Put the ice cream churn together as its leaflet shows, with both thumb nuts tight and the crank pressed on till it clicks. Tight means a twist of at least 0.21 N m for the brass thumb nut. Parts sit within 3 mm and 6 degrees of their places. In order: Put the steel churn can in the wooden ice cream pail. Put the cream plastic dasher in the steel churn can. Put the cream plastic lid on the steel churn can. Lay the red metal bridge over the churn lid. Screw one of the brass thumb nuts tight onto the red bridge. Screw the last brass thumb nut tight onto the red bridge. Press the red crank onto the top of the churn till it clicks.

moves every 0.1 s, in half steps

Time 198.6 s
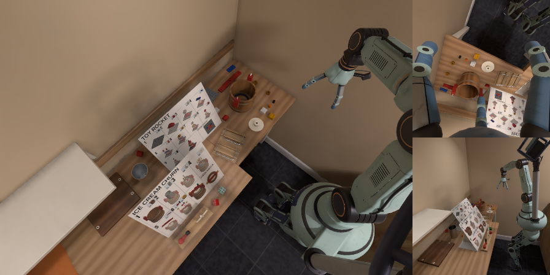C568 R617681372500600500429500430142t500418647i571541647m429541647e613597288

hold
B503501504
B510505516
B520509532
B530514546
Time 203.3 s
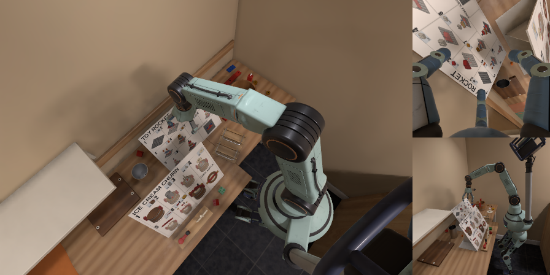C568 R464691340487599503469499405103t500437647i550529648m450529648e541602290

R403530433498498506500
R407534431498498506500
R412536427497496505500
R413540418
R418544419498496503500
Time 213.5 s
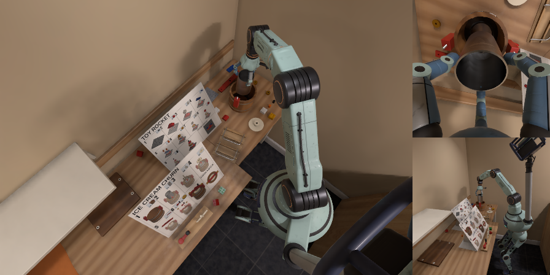C568 R541710416495600502421498439078t500452646i541524647m460522646e557621332

R503522499498500499500
R503528499
R500534500
R500546500
R500560500
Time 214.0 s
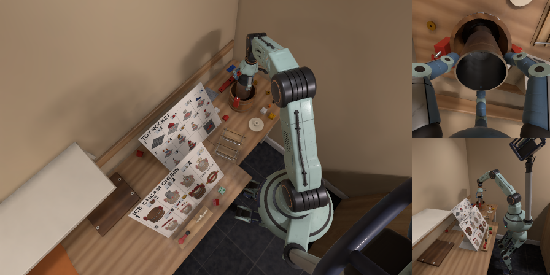C568 R541720416496600501420497439078t500452646i541524647m460522646e556624335

R501568498
R501566498
R501556498t499513498i484491497
R499538502
R497518501
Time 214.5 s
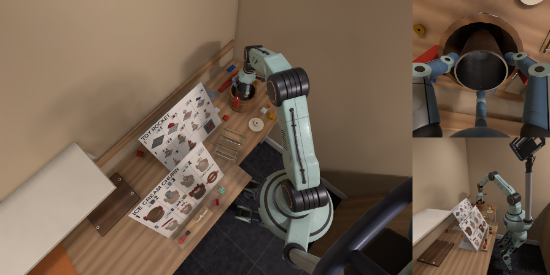C568 R541735416496600501421497439078t500452646i541524647m460522646e555630340

R498504499
hold
hold
R502510501
R502520501
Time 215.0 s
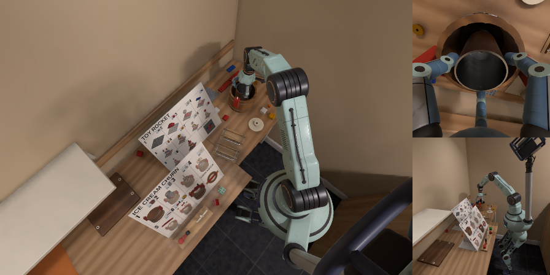C568 R541737416496600502421497439078t500452646i541524647m460522646e555630340

R500520500
R500514500
R500510500
R500508500
R500504500
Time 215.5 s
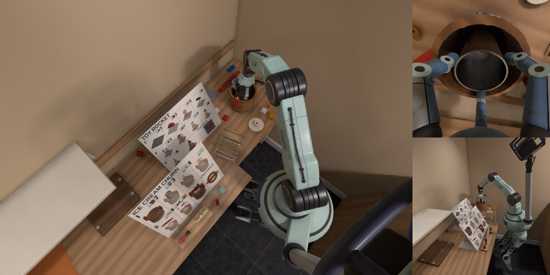C568 R541740416496600502421497439078t500452646i541524647m460522646e555632341

hold
R500500500
hold
Rt499510499i489493498m514492497
Rt500503500i496498500m505497500
Rt500499500i501501500m499500500
Rt500497500i502502500m497501500
R500502500t500495500i504503500m496502500
Rt500495500i504503500m493504500
Rt500498500i502501500m495503500
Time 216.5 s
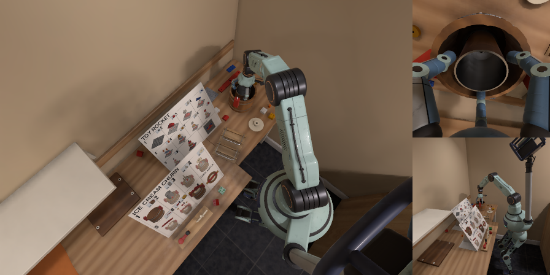C568 R541741416496600502421498439090t500446647i546527647m455525647e555632342

Rm498502500
Rm500501500
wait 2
R501474498
R500448493t500506500i495497500m505497500
R496432471t500512500i490494500m510494500
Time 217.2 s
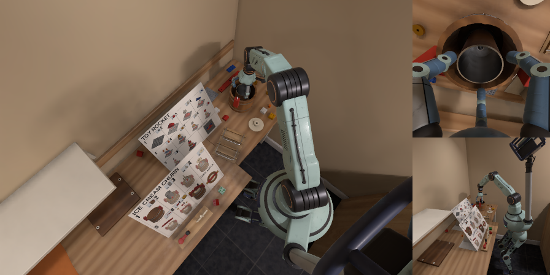C568 R541733415496600502420498439085t500450647i544526647m456525647e555629339

R492424445498502499500t500512500i490494500m510494500
R486424422497502501500t500512500i490494500m510494500
R483430408494502501500t500512500i490494500m511494500
R481430397t500512500i489494500m511494500
R480428391496504499500t500510500i489494500m510494500
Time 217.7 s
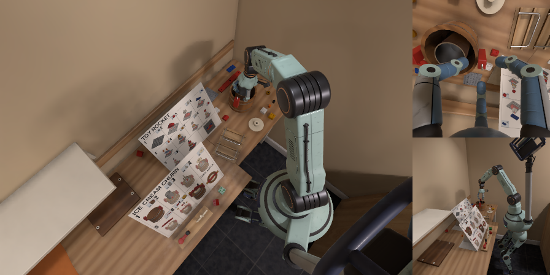C568 R537714392495600500419496441047t500469647i528516647m472516647e555611320

R480426391494504501500t500503499i495497499m504497499
R481428394493502500500t500503500i496498500m504498500
R478436392493502500500t500504499i496497498m504498498
R474446390496504499500t500508498i491495497m509495497
R469458383496506499500t500501500i498498500m502499500
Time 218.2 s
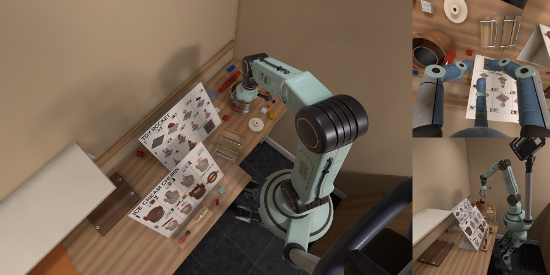C568 R531697362495600498417495444028t500477645i519511645m481511645e559597292

R464474383496506499500t500503499i495497499m505497499
R457496383496506499500t500497502i504502502m496502502
R452512384498508499500t500497501
R449524384498508499500
R450530385498508499500
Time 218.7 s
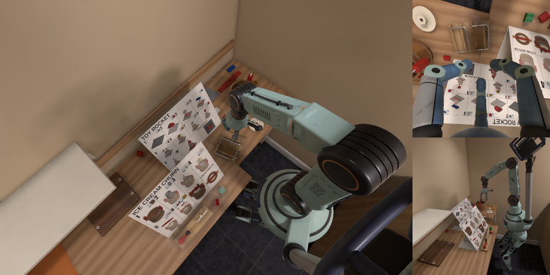C568 R519698331496600498413496450035t500474646i522512647m478513647e565592272

R451532388498508499500
R448532389498508499500
R447530390498508499500
R447530390499508502500
R448532389499508502500
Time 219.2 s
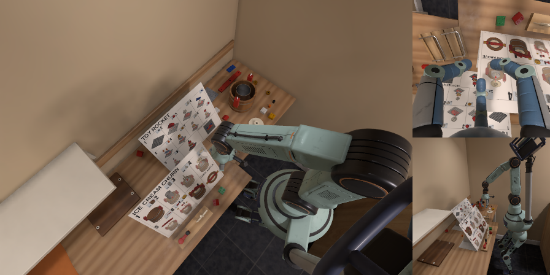C568 R505706301498600499410497457035t500474646i522513647m478513647e569592270

R448532386498508499500
R452532387498508499500
R455532386497508501500
R454532383499508502500
R453530382498510499500
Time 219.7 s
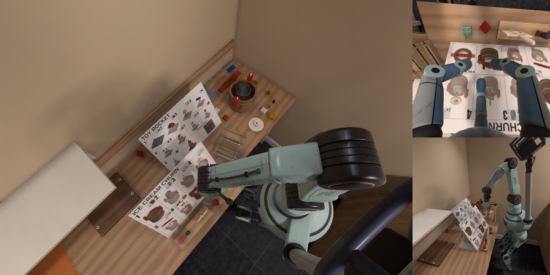C568 R493715270499600501407499464035t500474646i522513647m478513647e559593272

R453528389498508499500
R455528400497506501500
R464522422497506501500
R476514447
R488508472499502502500
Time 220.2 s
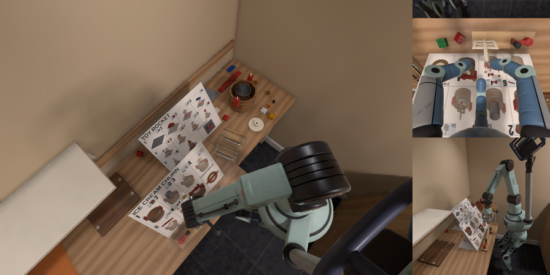C568 R484720250500600501405500469035t500474646i522513647m478513647e545597267

R494504491
hold
hold
R499516497
R499534494
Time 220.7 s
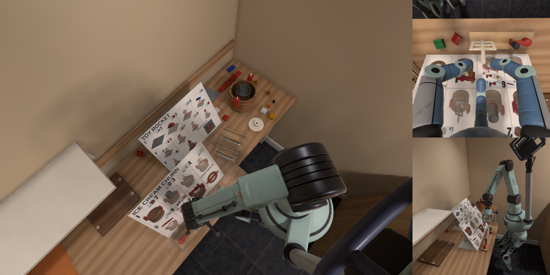C568 R483723249499600500405499470035t500474646i522513647m478513647e543598266

R498544492
R500548493
R501542496
R500534500
R500526500
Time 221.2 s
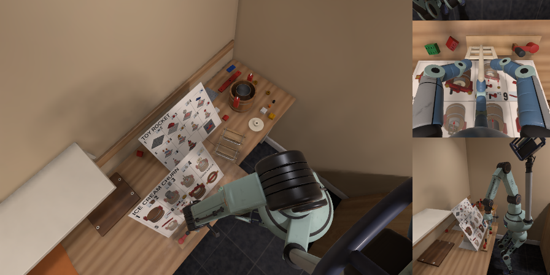C568 R483734248499600500405500470035t500474646i522513647m478513647e534602264

R500520500
R500512500
hold
hold
Rt500505500i495498500m504498500
hold
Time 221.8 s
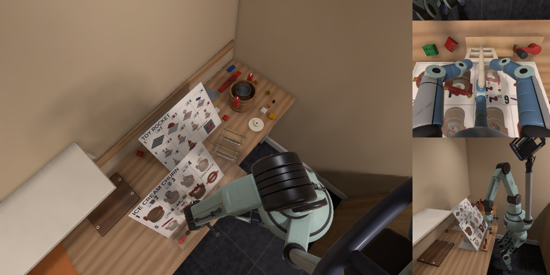C568 R483736248499600500405499470031t500476646i520512647m479512647e532603263

Rt500505500i495497500m505498500
Rt500505500i495497500m505497500
Rt500505500i495497500m504497500
Rt500505500i495497500m505497500
Rt500505500i495497500m505497500
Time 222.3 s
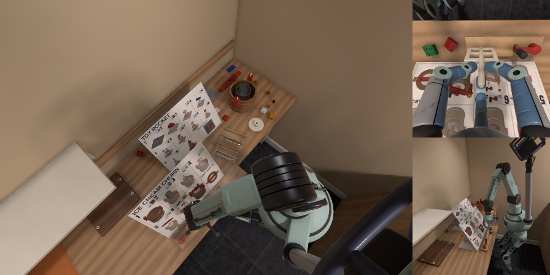C568 R483736248499600500405499470015t500484646i513508647m486508647e533603263

Rt500505500i495497500m505497500
Rt500505500i495497500m505497500
Rt500505500i495497499m505497499
Rt500501500i498499499m502499499
Rt500504497i493496495m506497496
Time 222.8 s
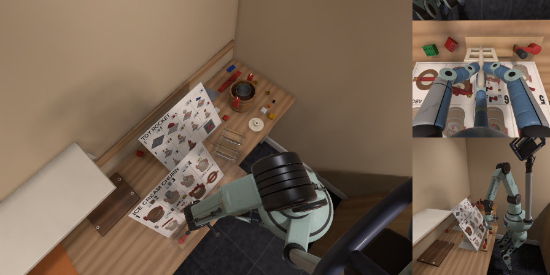C568 R483736248499600500405499470007t500488647i510506648m490506647e533603263

Rt500508495i488493492m511494493
Rt500511494i485491491m514492491
Ri486492492
R500498500i487492492
R500484500
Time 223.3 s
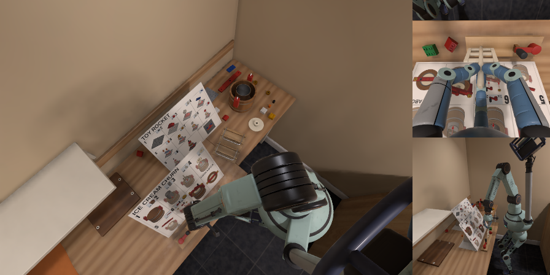C568 R483736248499600500405499470005t500489646i508505646m491505646e533603263

R500466500
R502450501
R502444501
R500450500
R502464501
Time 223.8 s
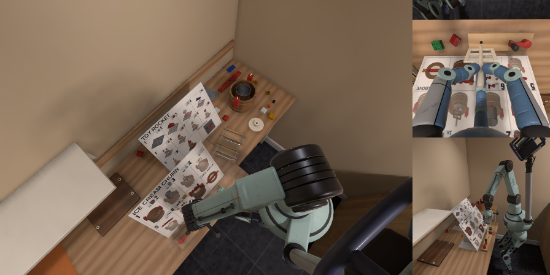C568 R483723248499600500405499470005t500489646i508505646m491505646e542598265

R502480501
R500494500
hold
hold
R508496520501498498500
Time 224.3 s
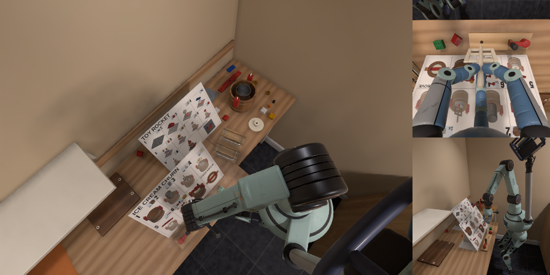C568 R484721248499600500405500469005t500489646i508505646m491505646e544598266

R518492541
R528488565499498497500
R534486584499496497500
R537486594501496498500
R540484596504496498500
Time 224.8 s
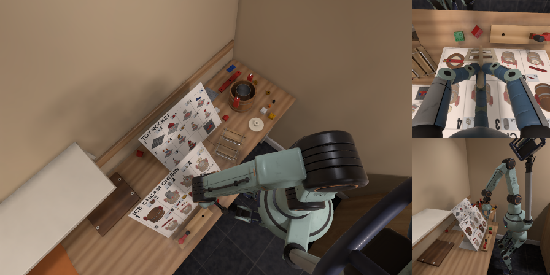C568 R492718269501600500406501466004t500489646i508505646m491505646e553595271

R540484596502496497500
R540484596502496497500
R539484598502496497500
R541482599502494497500
R542480597
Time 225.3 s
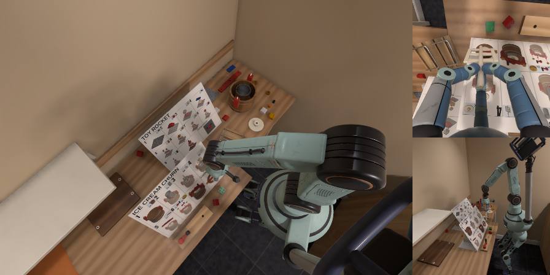C568 R503713295503600500407503462004t500489646i508505646m491505646e562593273

R539480595505496496500i488491492m512492492
R539482598505496496500
R539484598503496495500
R541482602503496495500
R541482602503496495500
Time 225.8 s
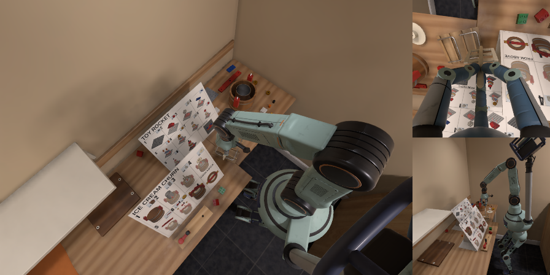C568 R514708322505600502409505459004t500489646i509504646m491505646e563593274

R543484600502496497500
R539488598502496497500
R539486598503494495500
R540486596t500511494i487493492m511492493
R541486599502496497500
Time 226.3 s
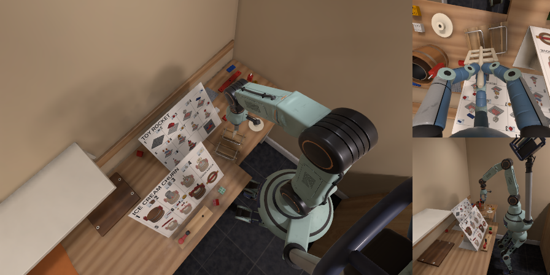C568 R525704348507600502411508456004t500489646i509504646m491505646e558594282

R540486596502496497500
R541486599502496497500
R540486596502496497500
R538488597502496497500
R535488600504496498500
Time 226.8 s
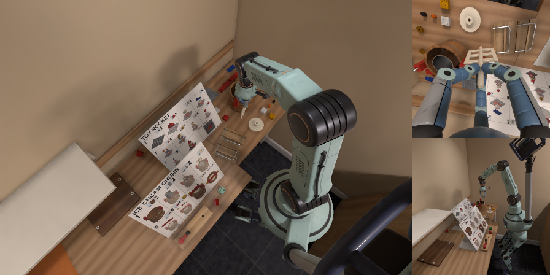C568 R536700374509600503413510452004t500489646i509504646m491505646e556599297

R530488601503496499500
R527488604501496503500
R519490606499498504500
R514492607498498506500
R507496602498498510500
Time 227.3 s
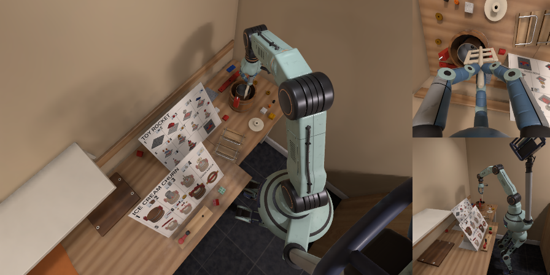C568 R542697403505600501414505450004t500489646i509504646m491505646e556609318

R504504593498500510500
R504522568498500506500
R500538542499500504500
R499540516
R498534503t500508496i490496495m507494496
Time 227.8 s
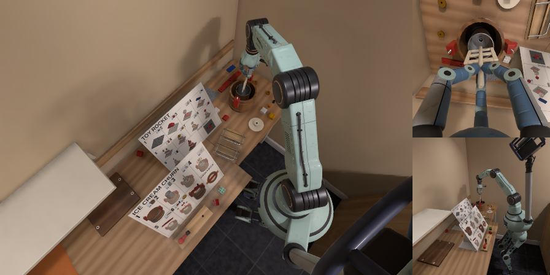C568 R542705416500600499414500450004t500489646i509504646m491505646e556621332

R498522499
R500508500
Rm508493495
hold
R500500500500502500500
R500508500501508503500
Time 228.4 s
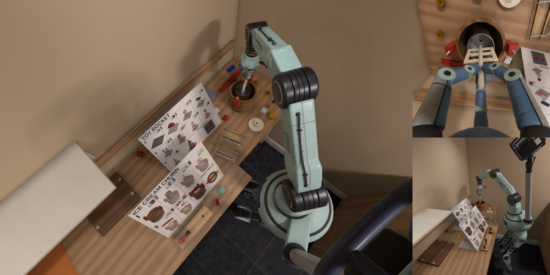C568 R542707416500600500413500450005t500489646i508505647m490505646e556621333

R500516500499516504500
R501516498
R500516500
R499516502500502500500
R499514502
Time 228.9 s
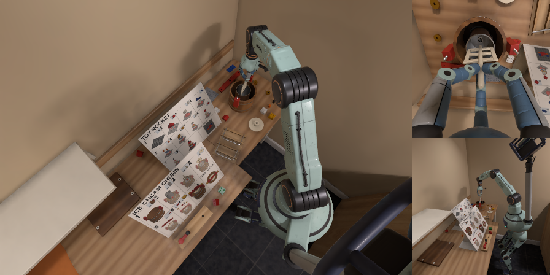C568 R542711416498600500410498457005t500489646i508505647m490505646e556622334

R499508502
R500504500
hold
hold
R500510500
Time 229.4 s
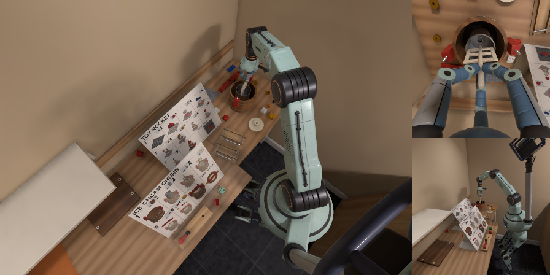C568 R541712416498600500410498457005t500489646i508505647m490505646e556623334

R500522500500498500500
R500530500
R500532500
R501540498i491495495m509494495
R501548498
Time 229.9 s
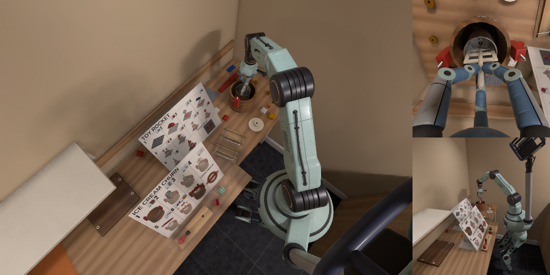C568 R542721416498600499410498457005t500489646i508505647m490505646e556625336

R500548500
R499542502
R499532502
R500522500
R500516500
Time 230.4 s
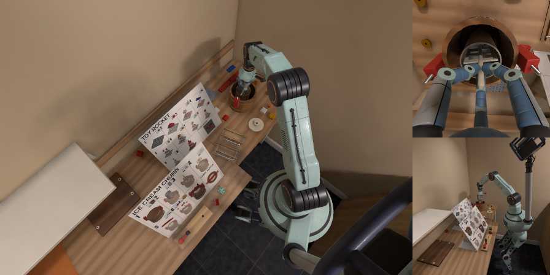C568 R542731416498600499410498457005t500489646i508505647m490505646e555629339

R499514497
hold
R500502500
hold
hold
Rt500506497i493497496m507496496
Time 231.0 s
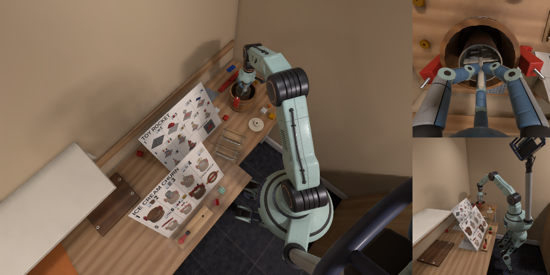C568 R542733416498600500410498457005t500489646i508505647m490505646e555630340

Rt500502499i498499499m502499499
Rt500499500i501500500m499500500
Rt500497500i503501500m497501500
Rt500495500i504502500m496502500
Rt500488500i511507500m490506500
Rt500491500i509506500m492505500
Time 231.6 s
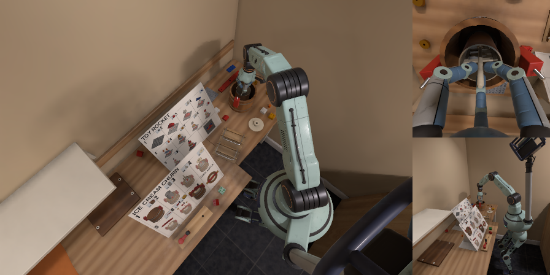C568 R542733416498600500410498457017t500482646i514508647m485508647e555630340

Ri506504500
hold
Rm500501500
hold
hold
R500476500
